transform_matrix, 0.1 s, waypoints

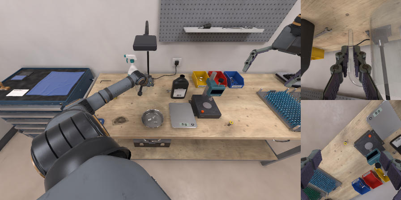R 608 20 451, -1 0 -100, 0 100 0, 106. L 586 533 140, 68 20 -71, -29 96 0, 9. Camera 112 61 680, 48 49 -73, 71 -70 0
right matrix: -1.000 0.000 -0.007 0.608 0.000 1.000 -0.004 0.020 0.007 -0.004 -1.000 0.451; gripper: 0.106
left matrix: -0.676 -0.287 0.679 0.586 -0.204 0.958 0.202 0.533 -0.708 -0.002 -0.706 0.140; gripper: 0.009

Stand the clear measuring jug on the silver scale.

right matrix: -1.000 0.000 -0.004 0.608 0.001 1.000 -0.002 0.019 0.004 -0.002 -1.000 0.451
left matrix: -0.676 -0.295 0.676 0.583 -0.207 0.956 0.210 0.489 -0.707 0.002 -0.707 0.146; gripper: 0.000
